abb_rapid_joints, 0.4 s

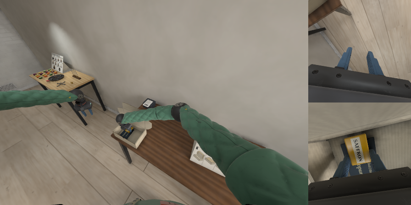R joints 66 -5 -109 65 -117 68 -69, 725 260 30, 15 -8 -98, -48 -88 0, 49. L joints 97 65 -126 92 -88 60 -134, 747 574 232, 0 0 -100, -34 94 0, 39. Torso joints 939. Base. Head 0 41. Camera 151 10 905, 74 0 -67, 0 -100 1
T_ROB_R: MoveAbsJ [66.0,-4.9,-109.3,65.5,-117.3,68.3,-69.1], vmax, fine, tool0;
T_ROB_R: g_MoveTo 49.0;
T_ROB_L: MoveAbsJ [97.1,64.8,-126.3,91.9,-88.4,59.7,-134.2], vmax, fine, tool0;
T_ROB_L: g_MoveTo 39.2;
Set_torso [938.8];
Set_base [0.0,0.0,0.0];
Set_head [0.0,41.3];

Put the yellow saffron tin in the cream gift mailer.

T_ROB_R: MoveAbsJ [65.9,-4.9,-109.3,65.3,-117.2,68.3,-69.2], vmax, fine, tool0;
T_ROB_R: g_MoveTo 66.0;
T_ROB_L: MoveAbsJ [97.1,64.9,-126.3,91.9,-88.4,59.7,-134.2], vmax, fine, tool0;
Set_base [-0.1,0.0,0.0];
